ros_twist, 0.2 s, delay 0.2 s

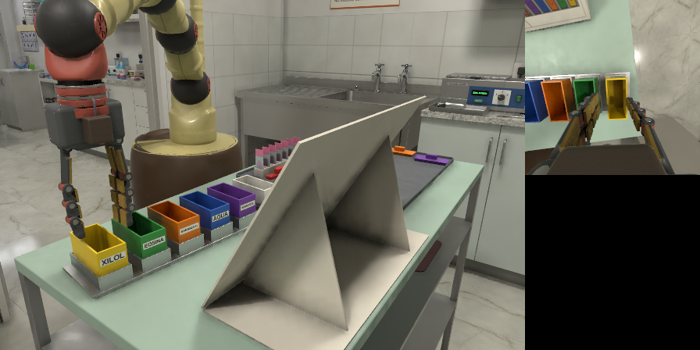R 249 -740 967, 0 1 -100, -45 -89 -1, 56. Base. Camera 654 -1190 1226, -28 90 -32, 95 30 0

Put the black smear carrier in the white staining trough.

twist: {linear: {x: 0.073, y: 0.208, z: 0.082}, angular: {x: 0.00, y: 0.02, z: 0.07}}
gripper: {position: 0.096}
cmd_vel: {linear: {x: 0.000, y: 0.000}, angular: {z: 0.00}}
